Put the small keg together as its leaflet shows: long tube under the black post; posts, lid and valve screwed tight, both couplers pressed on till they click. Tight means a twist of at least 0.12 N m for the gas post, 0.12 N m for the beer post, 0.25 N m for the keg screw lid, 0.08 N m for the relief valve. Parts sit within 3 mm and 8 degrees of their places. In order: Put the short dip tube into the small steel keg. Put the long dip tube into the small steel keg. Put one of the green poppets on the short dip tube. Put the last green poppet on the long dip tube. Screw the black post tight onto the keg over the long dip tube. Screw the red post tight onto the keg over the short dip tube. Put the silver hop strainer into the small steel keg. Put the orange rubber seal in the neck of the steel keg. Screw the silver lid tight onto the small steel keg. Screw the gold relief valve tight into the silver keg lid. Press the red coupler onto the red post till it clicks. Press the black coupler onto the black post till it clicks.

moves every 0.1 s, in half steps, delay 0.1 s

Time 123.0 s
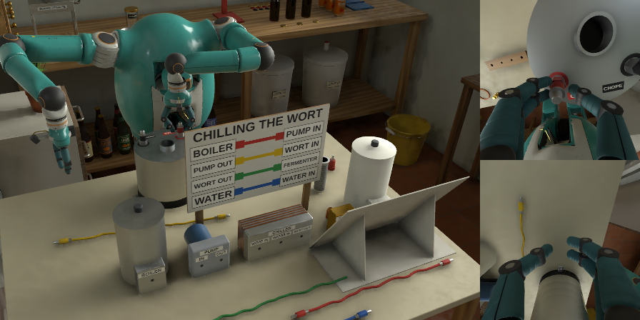C533 R367726581500600500451500587021t500480646i512519647m488518646e319652637 L451718631500600500403500478025t500522645i512480647m488479646e520663660

L503500497500394500500
L503500497500394500500
L503498500500394500500
L503498500500394500500
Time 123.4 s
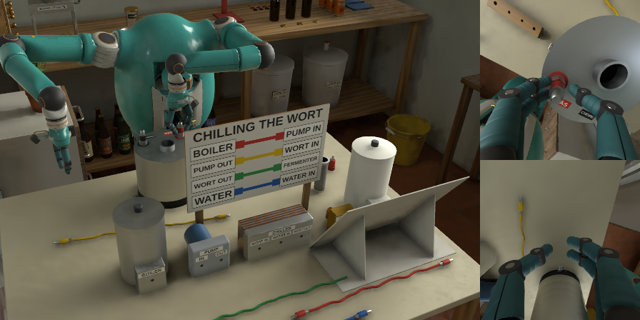C533 R367726581500600500451500587021t500480646i512519647m488518646e319652637 L452718631500600500447500415025t500522645i512480647m488479646e520662661

L503498500500394500500
L501498501500396500500
L500500500500396500500
L501500499500394500500
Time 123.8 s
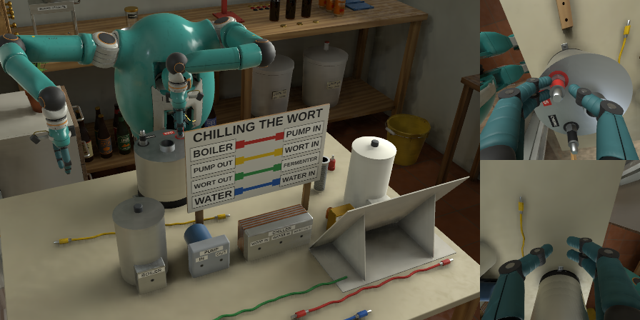C533 R367726581500600500451500587021t500480646i512519647m488518646e319652637 L452718631500600500522500402025t500522645i512480647m488479646e521660661

L503500500500394500500
L501500501500394500500t500497500i500504500m500504500
L500502503500394500500t500492500i500507500m500507500
L501502504501402501500t500496499i500503499m500503499
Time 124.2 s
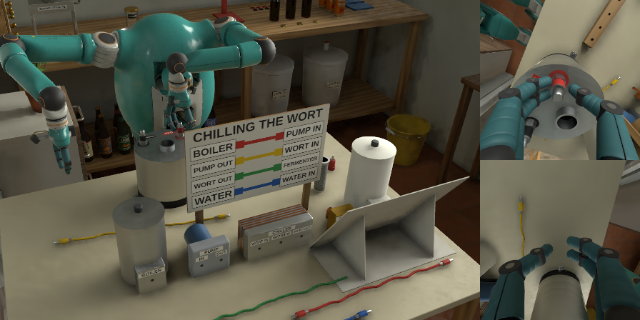C533 R367726581500600500451500587021t500480646i512519647m488518646e319652637 L452718631500600500584500446025t500521645i512480647m488480646e521658661

L501500501501440501500t500498500i500503500m500502500
L500500500500480500500t500501500i500501500m500504500
Li500499501m500504501
L500500500500510500500i500499500m500504500
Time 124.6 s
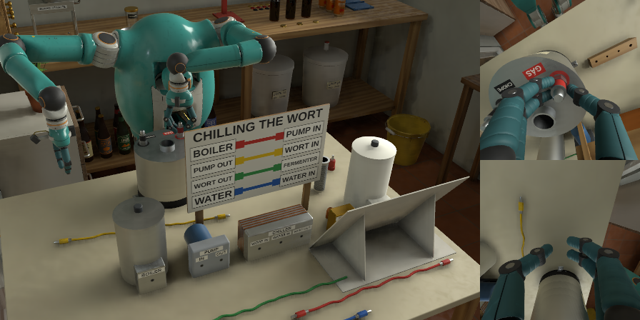C533 R367726581500600500451500587021t500480646i512519647m488518646e319652637 L453718632500600500599500490017t500518645i512484647m488484646e521657662

L500500500500546500500t500498499i500503499m500501499
L501500499500584500500t500492498i500507498m500505498
L500500500500602500500t500490497i500509497m500506497
L500500500500606500500t500490497i500509497m500508497
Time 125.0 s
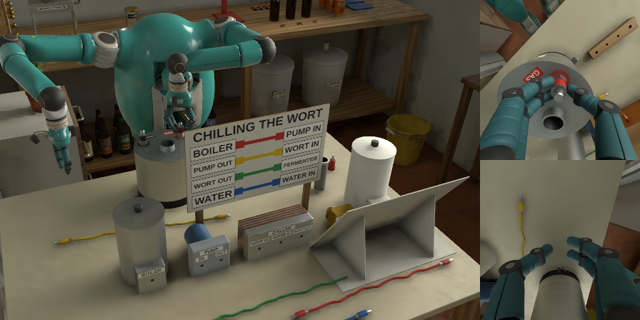C533 R367726581500600500451500587021t500480646i512519647m488518646e319652636 L452718631500600500591500459015t500517645i512484647m488486647e521658661

L500500500500606500500t500490496i500511496m500510496
L500500500500606500500t500489495i500512496m500511496
L500500500499606499500t500487494i500513495m500512495
L500500500499606499500
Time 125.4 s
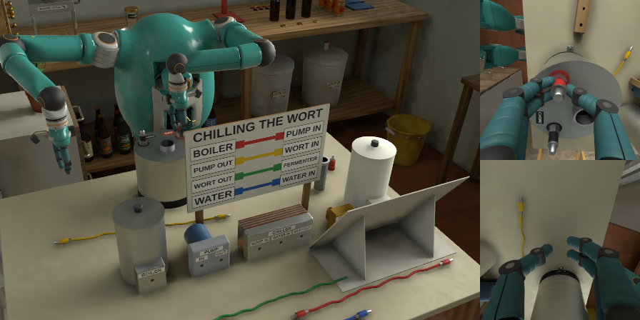C533 R367726581500600500451500587021t500480646i512519647m488518646e319652637 L452718631499600500536500407013t500515645i512484647m488487646e521660661

L501500499499604499500t500486494i500514495m500513495
L501500499500606500500
L501500499500606500500
L501500499499606499500
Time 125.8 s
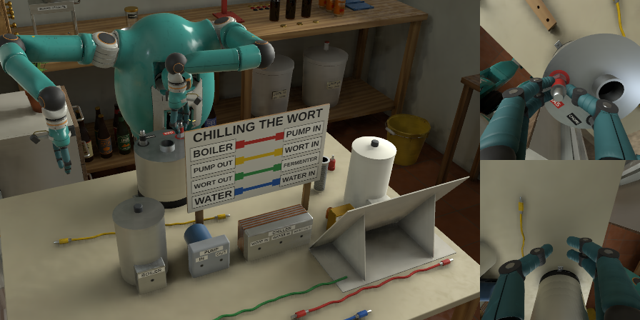C533 R367726582500600500451500587021t500480646i512519647m488518646e319652637 L451718632500600500459500409012t500515645i512484647m488487646e520662661

L500500497497606500500
L502500496499606501500
L502500496499606501500
L499500496499606501500
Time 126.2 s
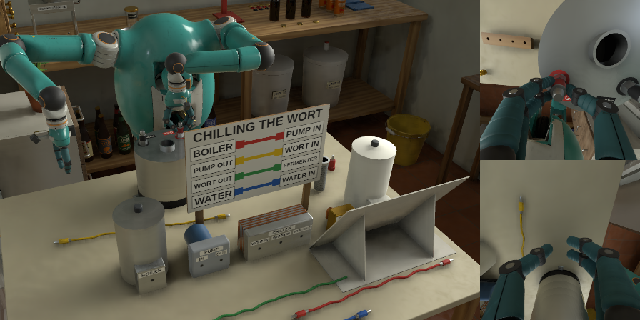C533 R367726582500600500451500587021t500480646i512519647m488518646e319652637 L452718632500600501407500464012t500515645i512484647m488487647e520663661

L499500496499606501500
L499500496499606501500
L499500496499606501500
L499500496499606501500
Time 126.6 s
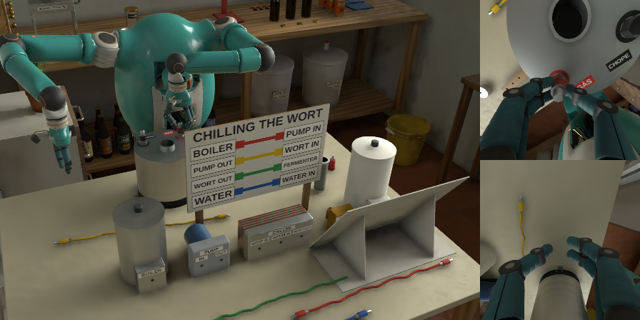C533 R367726582500600500451500587021t500480646i512519647m488518646e319652636 L452718632500600501408500540012t500515645i512485647m488487647e520664661

L497500497499606501500
L497500497500606503500
L497500497500606503500
L496500498500606503500
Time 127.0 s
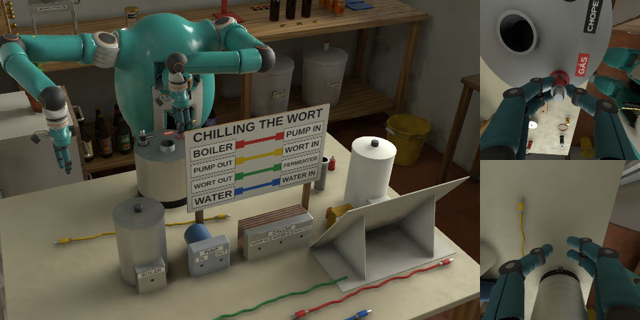C533 R367726582500600500451500587021t500480646i512519647m488518646e319652636 L453718632501600500463500593012t500515645i512485647m488487647e521665661

L497500500501608501500
L497500500500606500500
L496500501500606500500
L497500503501600501500
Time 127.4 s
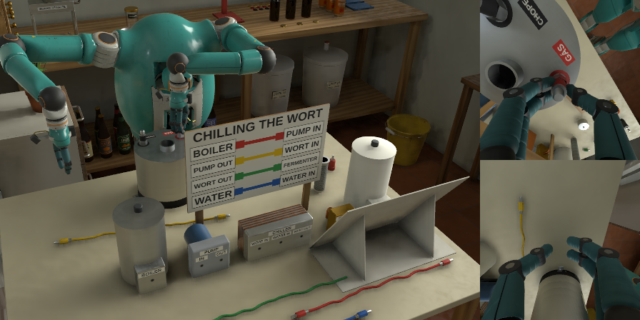C533 R367726581500600500451500587021t500480646i512519647m488518646e319652636 L453718632500600500539500592012t500515645i512485647m488487646e521666661

L497502503501564501500
hold
L496500504501504499500
hold
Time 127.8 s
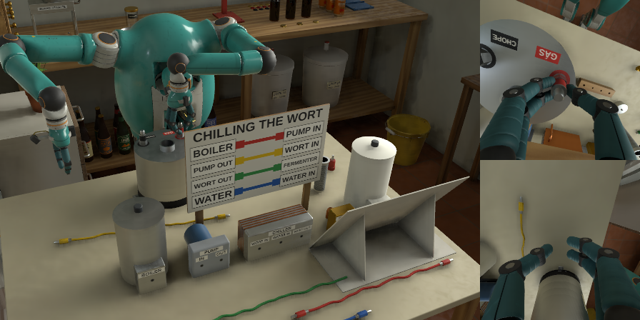C533 R367726581500600500451500587021t500480646i512519647m488518646e319652637 L453718632500600499577501564012t500515645i512485647m488487647e522667661

hold
L500500500500500500500
hold
hold
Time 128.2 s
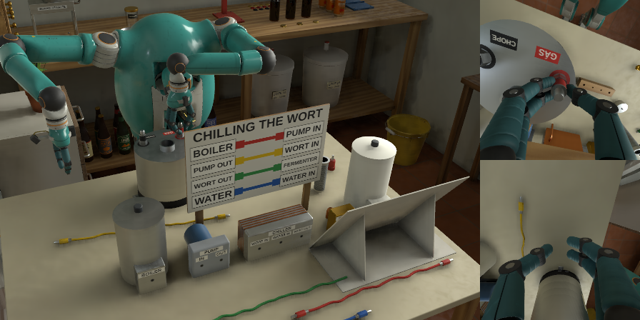C533 R367726581500600500451500587021t500480646i512519647m488518646e319652637 L453718632500600499577500563012t500515645i512485647m488488646e521667661

L499500501
Lt500488496i500512496m500510496
Lt500495498i500505498m500504498
L497500503501502501500t500501500i500499500m500499500
L497500503501504501500t500502500i500498500m500498500
L497502503503500500500t500503500i500497500m500497500
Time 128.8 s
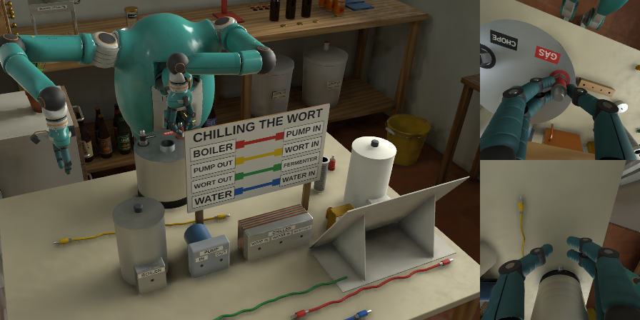C533 R367726581500600500451500587021t500480646i512519647m488518646e319652637 L453718632500600499577500563013t500516645i512484647m488487646e521667661

L496502504501466499500t500504500i500496500m500495500
L496502504500424500500t500505500i500496500m500492500
L497500503500400500500t500503500m500491500
L499498501500394500500m500494500
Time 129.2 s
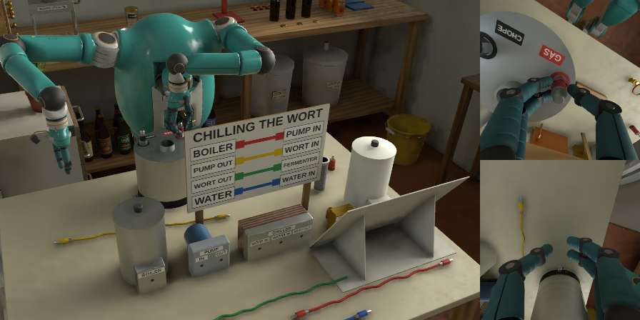C533 R367726581500600500451500587021t500480646i512519647m488518646e319652637 L452719632500600500559500581022t500521645i512480647m488483646e521667661

L499498499500394500500m500498500
L499500499500394500500m500501500
L499500499500392500500
L497500500500392500500
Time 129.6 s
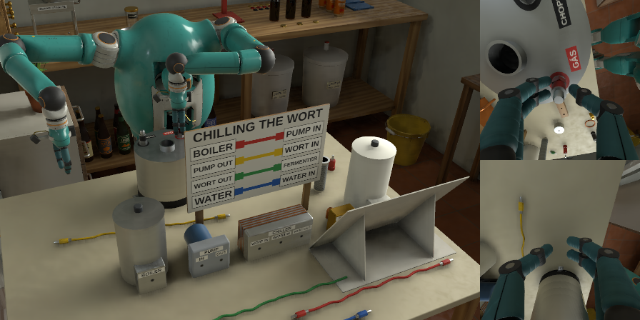C533 R367726581500600500451500587021t500480646i512519647m488518646e319652637 L452718632500600500484500599027t500522645i512479647m488478646e521666661

L499500499500392500500
L499500499500394500500
L500500497500394500500
L501500499500394500500
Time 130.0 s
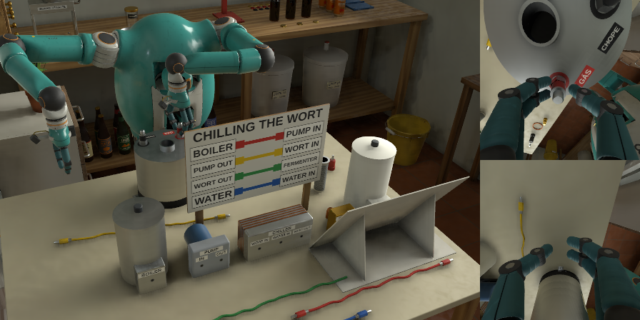C533 R367726581500600500451500587021t500480646i512519647m488518646e319652637 L451718632500600500419500558026t500522645i512479647m488479646e520665660

L500500500500394500500
L499502499500394500500
L499502499500394500500
L501500499500394500500
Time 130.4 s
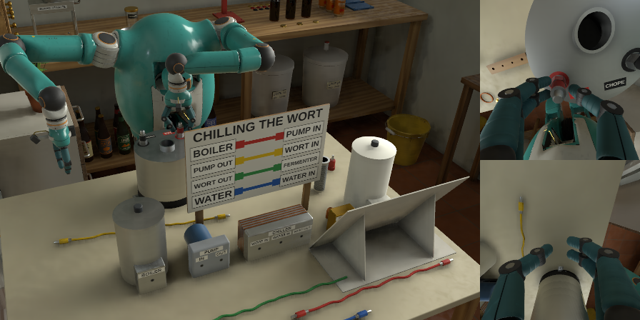C533 R367726581500600500451500587021t500480646i512519647m488518646e319652637 L452719632500600500401500483026t500522645i512479647m488479646e520664661

L501500499500392500500
L500500497500392500500
L500500497500394500500
L501500499500394500500
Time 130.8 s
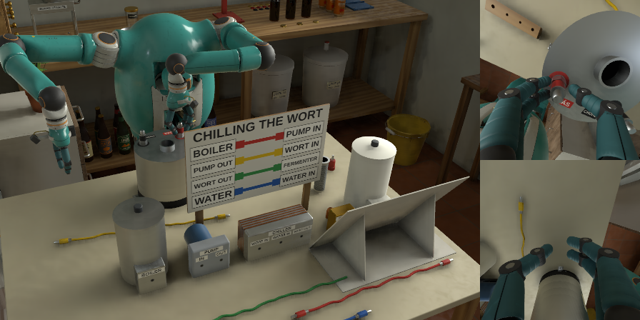C533 R367726581500600500451500587021t500480646i512519647m488518646e319652637 L452719631500600500443500418026t500522645i512479647m488479646e521663661

L503500500500394500500
L503500500500394500500
L503500500500394500500
L503500500501392499500
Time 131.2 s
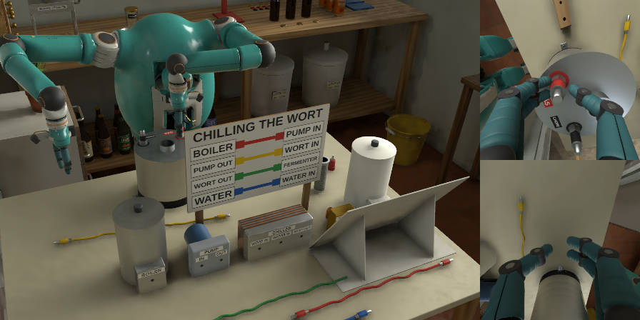C533 R367726581500600500451500587021t500480646i512519647m488518646e319652637 L452719631500600499517499402026t500522645i512479647m488479646e521661661

L503498500500392500500
L501498501500392500500t500498501i500503500m500502501
L501500501500394500500t500490501i500511500m500510501
L501500501500396500500t500497499i500503499m500502499
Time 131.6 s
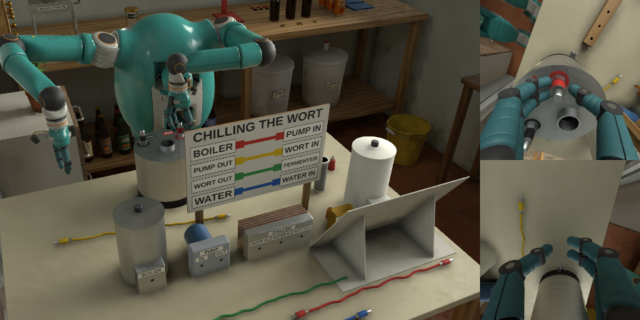C533 R367726581500600500451500587021t500480646i512519647m488518646e319652637 L453718631500600500583500444026t500522645i512479647m488479646e521659661

L501500501500430500500t500498500i500502500m500502500
Lt500498499i500502499m500503499
Lt500491498i500507499m500507499
L500500500501504501500t500489496i500509497m500509497
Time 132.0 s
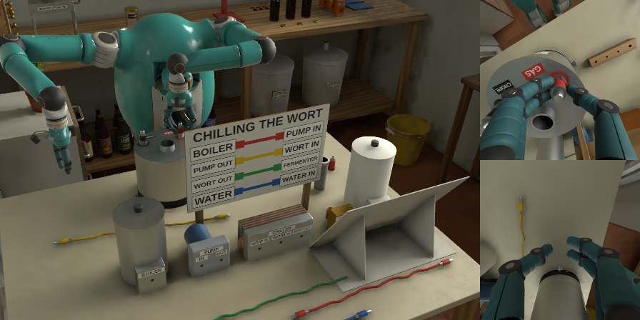C533 R367726581500600500451500587021t500480646i512519647m488518646e319652637 L453718632501600500600499491017t500517645i512483647m488483647e521658661

L500500500500538500500t500489496i500509497m500508497
L500500500500578500500t500488495i500510496m500509496
L499500499500600500500
L499502499500604500500t500487495i500511496m500510496
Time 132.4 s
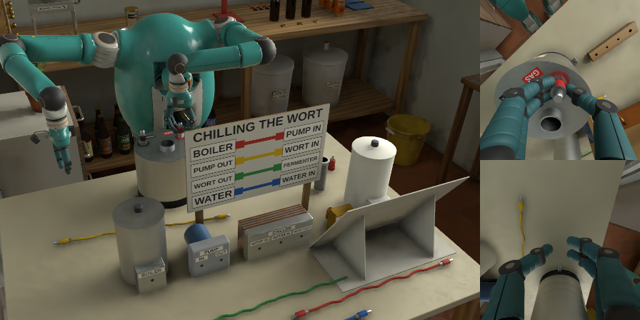C533 R367726581500600500451500587021t500480646i512519647m488518646e319652637 L453718631500600500593500463013t500515645i512485647m488485647e521659661

L499502499500606500500
L499502499500606500500m500511496
L500502500500606500500
L500502500500606500500t500486494i500512496m500512496
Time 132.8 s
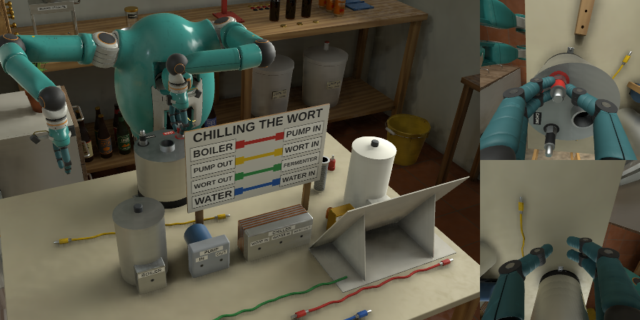C533 R367726581500600500451500587021t500480646i512519647m488518646e319652637 L452719631500600500540500409013t500515645i512485647m488485646e521661661

L500500500500606500500t500484493i500513495m500513495
L500500500497606500500
L500500500497606500500
L500500500500606500500
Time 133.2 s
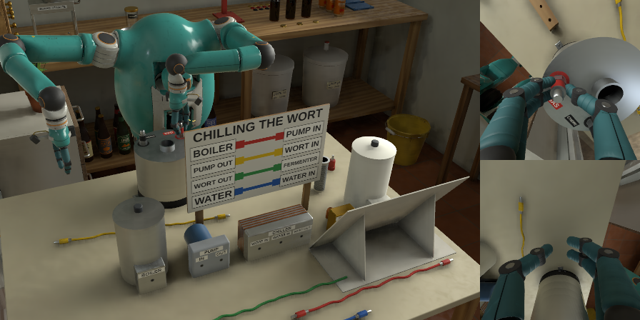C533 R367726581500600500451500587021t500480646i512519647m488518646e319652636 L452719631500600500464500407013t500515645i512485647m488485646e521663661

L500500500500606500500
L501500501500606500500
L501500501499606501500
L501500501499606501500
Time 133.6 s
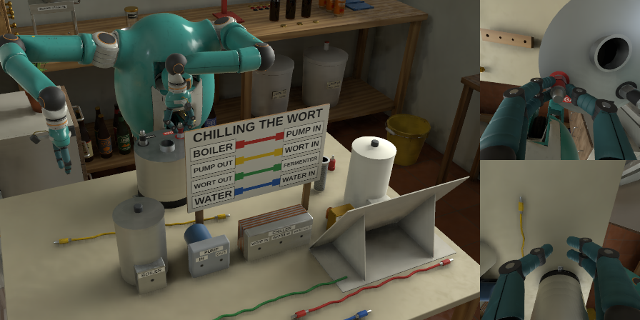C533 R367726581500600500451500587021t500480646i512519647m488518646e319652637 L452719632500600500409500459013t500515645i512485647m488485646e520664661

L501500501499606501500
L500500500500606500500
L500500500500604500500
L500500500500606500500
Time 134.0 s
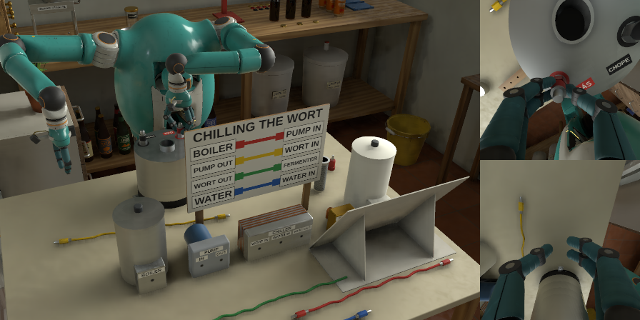C533 R367726581500600500451500587021t500480646i512519647m488518646e319652637 L452719632500600500407500536013t500515645i512485647m488485646e521665661

L501500501500606500500
L503500500500606500500
L501500499501606501500
L500500500501606501500
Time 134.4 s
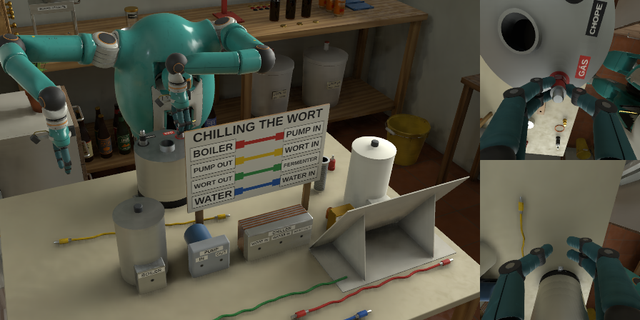C533 R367726581500600500451500587021t500480646i512519647m488518646e319652637 L452719632500600500459500591013t500515645i512485647m488485646e521666661

L500502500500606500500
L500502500500606500500
L500500500501606501500
L500500497501602501500
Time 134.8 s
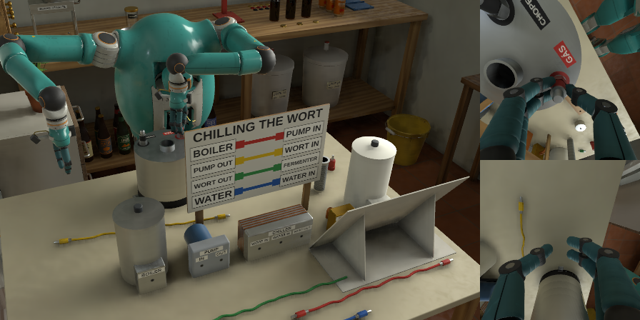C533 R367726581500600500451500587021t500480646i512519647m488518646e319652637 L452719632500600500535500594013t500515645i512485647m488485646e521667661

L499500499500572500500
hold
L497500500501506499500
hold
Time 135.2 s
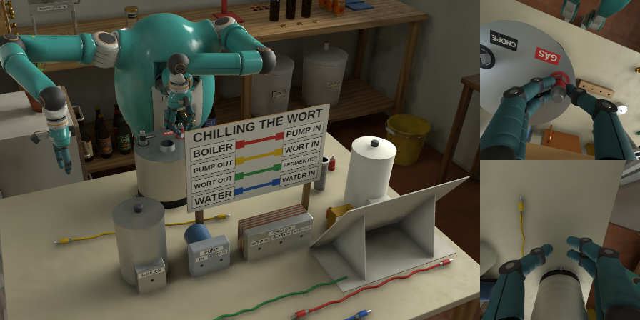C533 R367726581500600500451500587021t500480646i512519647m488518646e319652637 L453719632500600500577501564013t500515645i512485647m488485646e522667661

hold
L499500501500500500500t500486494i500511496m500511496
Lt500494498i500505499m500505499
L499500499500502500500t500501500i500499500m500499500
L497500500500496500500t500502500i500498500m500498500
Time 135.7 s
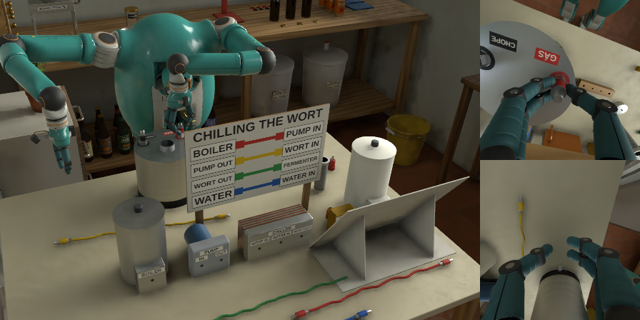C533 R367726581500600500451500587021t500480646i512519647m488518646e319652637 L453719632500600500577500563013t500516645i512485647m488485647e521667661

L497500500500458500500t500503500i500497500m500496500
L497500500500418500500t500503500i500496500m500495500
L499500501500398500500t500504500i500495500m500495500
L499500501500394500500
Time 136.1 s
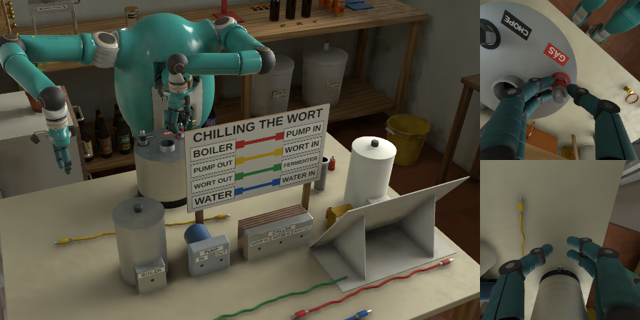C533 R367726581500600500451500587021t500480646i512519647m488518646e319652636 L452719632500600500547500588021t500519646i512482647m488481647e521667661

L500500500500396500500i500498500
L499500499500396500500
L499500499500394500500
L497500500500394500500
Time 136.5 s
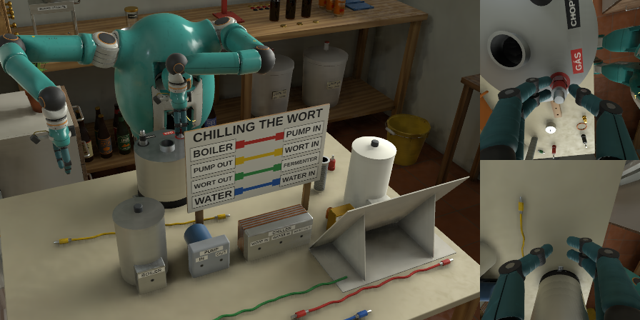C533 R367726581500600500451500587021t500480646i512519647m488518646e319652637 L452719632500600500471500596026t500522646i512479647m488479647e521666661

L497500500500396500500
L497500500500396500500
L499500499500396500500
L500500497500394500500
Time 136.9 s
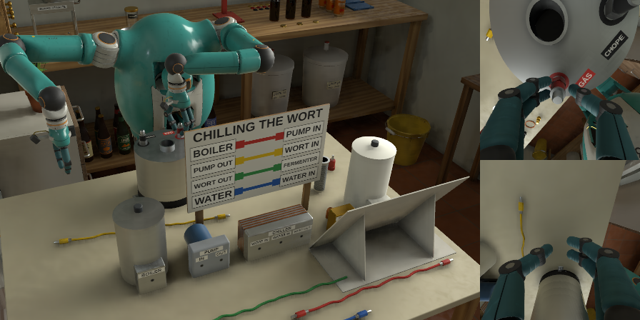C533 R367726581500600500451500587021t500480646i512519647m488518646e319652637 L451719632500600500413500549026t500522646i512479647m488479647e520665660

L500500497500394500500
L500500497500394500500
L500500500500396500500
L501500499500396500500
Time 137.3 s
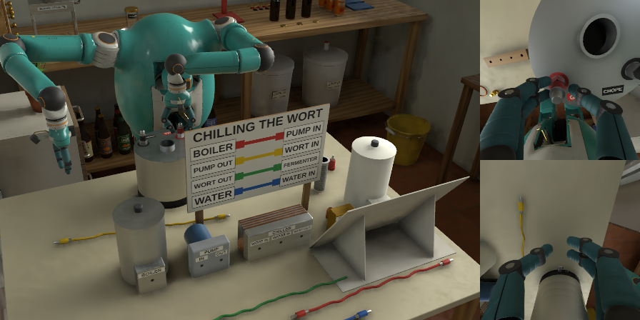C533 R367726581500600500451500587021t500480646i512519647m488518646e319652637 L451719631500600500404500473026t500522646i512479647m488479647e520664660

L501500499500396500500
L501500499500394500500
L503500500500394500500
L503500500500396500500
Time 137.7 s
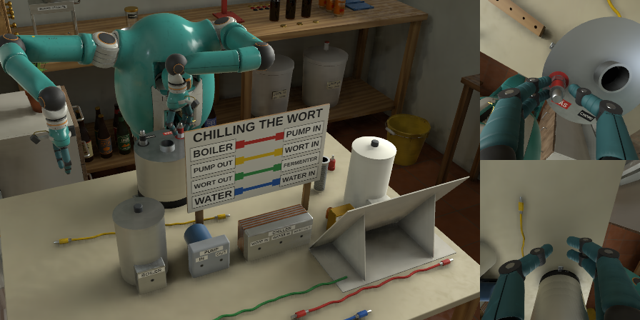C533 R367726581500600500451500587021t500480646i512519647m488518646e319652637 L452719631500600500451500413026t500522646i512479647m488479647e520663661

L503500500500396500500
L501500499500394500500t500495500i500505500m500504500
L501498499500394500500m500511500
L503500500500402500500t500494500i500506500
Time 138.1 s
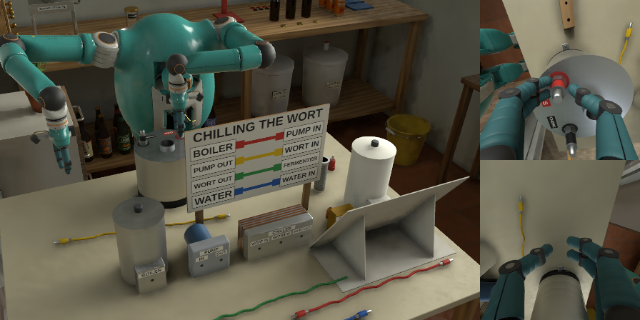C533 R367726581500600500451500587021t500480646i512519647m488518646e319652637 L452719631500600500526500403022t500520646i512481647m488480647e521662661

L501500501500440500500t500494500i500501500m500505500
Lt500495500m500500499
Lt500494497i500505498m500506497
L500502500500510500500t500489495i500510497m500511496
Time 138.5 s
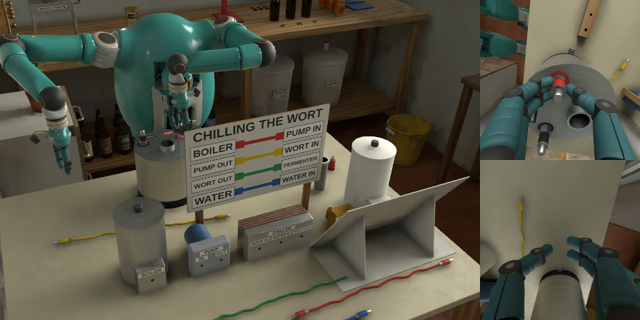C533 R367726581500600500451500587021t500480646i512519647m488518646e319652637 L452719631500600500558500419015t500516646i512483647m488484647e521661661

L500502500500548500500i500511496m500512496
L500500500500586500500
L499500499500606500500
L499500499500610500500t500488495i500511497m500512496
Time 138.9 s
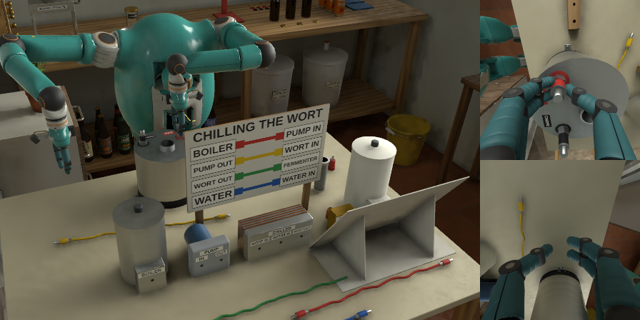C533 R367726581500600500451500587021t500480646i512519647m488518646e319652637 L452719631500600500519500402013t500515645i512484647m488486647e521662661

L500500500499610499500t500486494i500512496m500513495
L500500500499608499500t500485493i500513495m500514494
L500500500500610500500
L500500500500610500500
